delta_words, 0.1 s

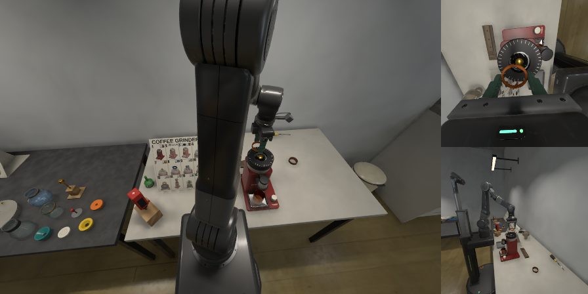R 168 496 485, -1 100 0, 8 0 -100, 57. Base. Camera 817, 0 72 69, 100 0 0

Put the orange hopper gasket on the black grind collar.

R right 14 down 19 near 11 tipaway 0 close 4 B500500500
